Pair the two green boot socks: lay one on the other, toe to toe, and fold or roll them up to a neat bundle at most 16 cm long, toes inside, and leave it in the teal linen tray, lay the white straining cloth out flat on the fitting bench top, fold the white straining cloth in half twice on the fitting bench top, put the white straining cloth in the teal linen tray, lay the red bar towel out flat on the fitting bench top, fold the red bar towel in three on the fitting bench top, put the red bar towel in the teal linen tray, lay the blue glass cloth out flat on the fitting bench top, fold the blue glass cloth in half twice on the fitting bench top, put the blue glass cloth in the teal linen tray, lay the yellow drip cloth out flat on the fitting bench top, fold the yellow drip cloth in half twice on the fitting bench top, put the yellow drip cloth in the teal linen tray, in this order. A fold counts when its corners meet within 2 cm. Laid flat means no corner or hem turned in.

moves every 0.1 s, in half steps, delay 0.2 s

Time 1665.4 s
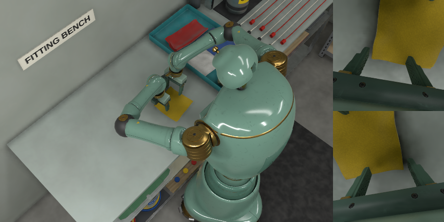C561 R516889496495599488420503560074e589812525 L499890474507600505578498437075e472814401

hold
L505498496498500501503
hold
L506500498501502502497
hold
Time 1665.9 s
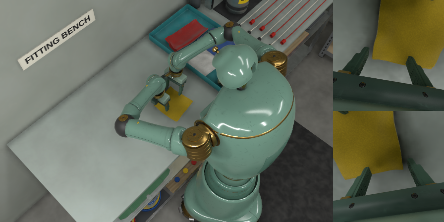C561 R516889496494599488420503560074e589812525 L499890474507600505578498438078e472814401

L506500495500500500500
R506502488 L506502495
R506510488 L506510498
R506514488 L506514498
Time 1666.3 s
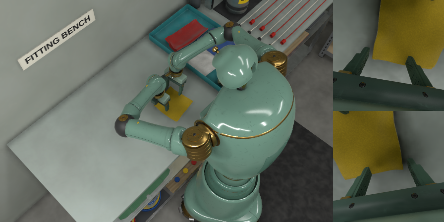C561 R516889496494599488420503560074e589812525 L499890474506600506578499438075e471814401

R504512489 L505512496500502500503
R504508489 L505508496
R504506489 L505506496500500503497
L508504497
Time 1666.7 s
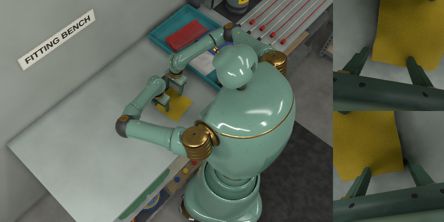C561 R516892496494599488420503560074e589814524 L499892474507600506578498437078e472815401

R506500488
R506500488 L506502495500502500500
R506500488500496500500
L505500496
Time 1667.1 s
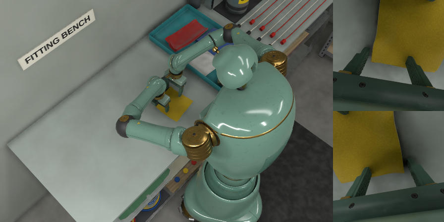C561 R516893496494599488420503560074e589814524 L499893474506600505578499438075e472816401

R504500489 L506500498500500500503
L506500498500500500503
hold
R506500488 L505502496501502502497
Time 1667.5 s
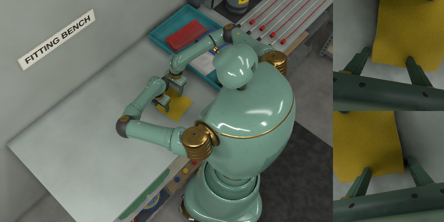C561 R516893496494599488420503560073e589814524 L499893474507600505578498438077e472816401

hold
hold
L503500498498500501500
hold
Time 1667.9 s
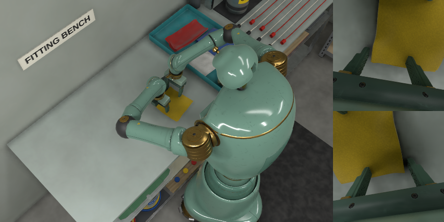C561 R516893496494599488420503560074e589814524 L499893474507600506578498437075e472816401

hold
L506502498501502502503
hold
L505500496500500500497
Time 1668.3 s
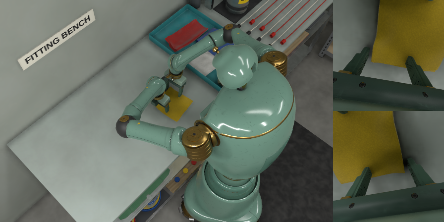C561 R516893496494599488420503560074e589815524 L499893474507600505578498438075e472816401

hold
hold
hold
R506498488501498502500
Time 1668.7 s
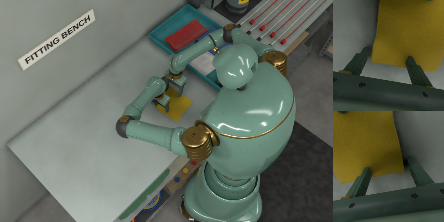C561 R516893496494599488420503560074e589815524 L499893474507600506578498438075e472816401

R506498488502498503500 L504500499501502504500
R506498488 L504500499501502504503
L506502498501500502500
R503500490 L505502496500500500497
R501500492 L503500498
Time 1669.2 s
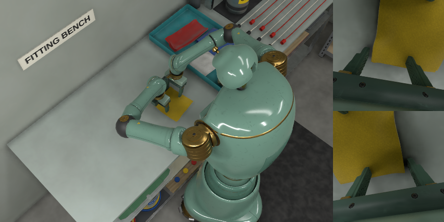C561 R516893496493599489420501560074e590815524 L499893474506600506578499437078e472816401

R501500492 L501500502
R501500492 L501500502
R500500493 L501500502
R500498493 L500500500
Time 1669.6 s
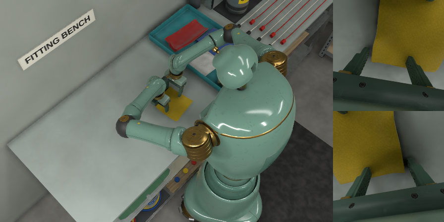C561 R516893496493599489420501560074e589815524 L498893474506600506578499438075e472816401

R500498490501496502500 L502500499501502502500
R500498490 L503500500501502502503
hold
R503500490
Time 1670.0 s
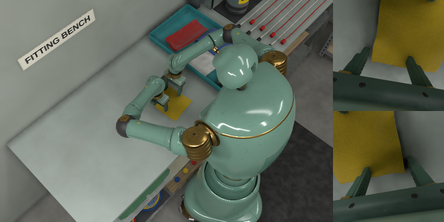C561 R515893496493599489420501560074e589815524 L497893475506600506578499437075e472816401

hold
L508502497500502500503
L508502497500502500503
L508500497501500502497
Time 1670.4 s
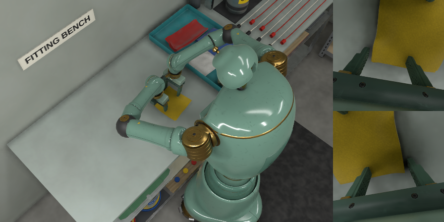C561 R514893497493599489420501560074e588815524 L497893475506600506578499437075e473816401

hold
hold
L506500498500502500500
hold
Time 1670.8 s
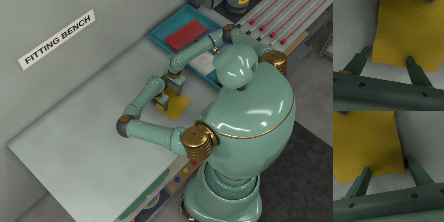C561 R514893497493599489420501560074e588815524 L497893475506600506578500438075e472816401

hold
hold
L508502497501502502503
hold
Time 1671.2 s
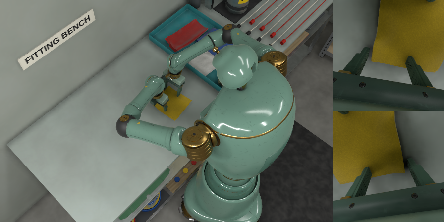C561 R514893497493599489420501560074e588815524 L497893475506600506578499438075e473816401

L509502496500502500497
R506502488500496500497
R508502487 L509504496500500500497
R508502487500498500497
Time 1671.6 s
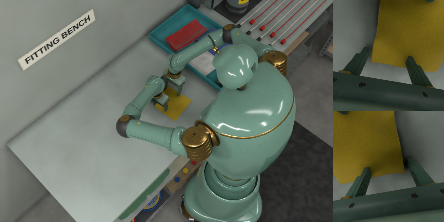C561 R514893497493599489420501560073e588815524 L497893475506600506578499437075e473816401

R508502487 L508502494501502502497
R508502487501498502497 L510502493
R509502486 L511504494500500503497
R509502486501496502497 L511504494
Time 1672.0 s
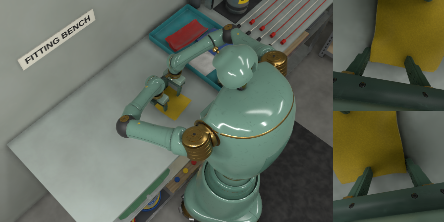C561 R515893496494599489420502560065e588815524 L497893475506600506578499437070e472816401

R510502487 L511504494500502500497
R510504487500498500497 L508502494
R510504487 L508504494501500502497
R510502487500498500497 L508504494
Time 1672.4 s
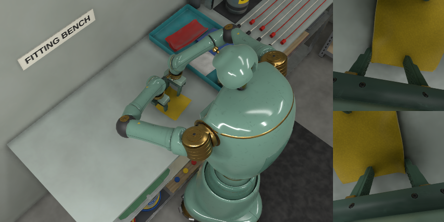C561 R515893496493599489420501560059e589815524 L498893474506600506578499437063e472816401

R510502487 L508504494501500502497
R509504488501498502497 L508504494
R509504488 L508504494498500501497
R509504488500498500497 L508504494
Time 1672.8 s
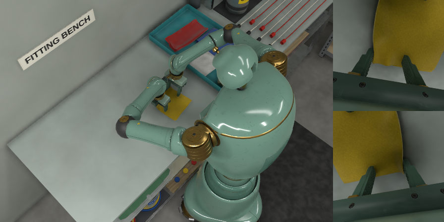C561 R516893495493599489420501560053e589815524 L499893474506600507578500438057e472816401

R509504488 L508504494501502502497
R509504488500498500497 L508504494501502502500
R509502488 L508506494500500500497
R510504490501498502497 L508506494
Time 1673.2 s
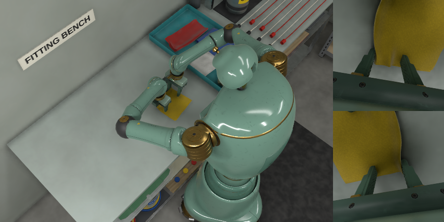C561 R517893495493599489420501560047e590815524 L500893473506600506578500437051e472816400

R510504490 L508504494500500503497
R510504490500500500497 L508504494
L508506494500500500497
R508504491500498500497
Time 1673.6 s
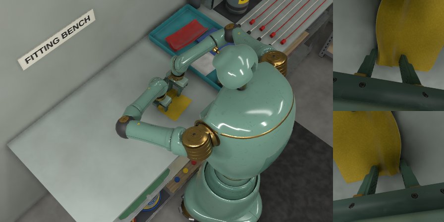C561 R518893494493599489420501560040e590815525 L500893473505600506578500438046e472816400

R510504490 L508504494500500500497
R508504491500498500497 L508504494
R508504491 L507506492500500503497
R508504491503500500497 L507506492
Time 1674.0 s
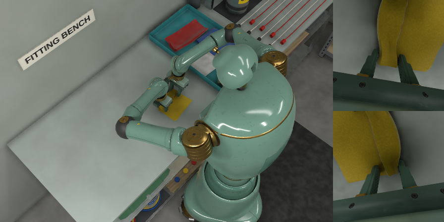C561 R519893494493599488420501560034e591815525 L501893472506600506578499438040e472816400

R510504490 L505506494498500501497
R508504491500498500497 L508506494
R507504492 L508504494501502502497
R508504494500500500497
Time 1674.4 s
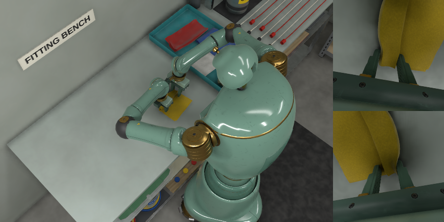C561 R519893493493599489420501560028e591815525 L502893471506600506578499438034e472816400

R510504493 L505506494500500500497
R508504491502500499497 L507506492
L505506494498500501497
R505504494500498500497
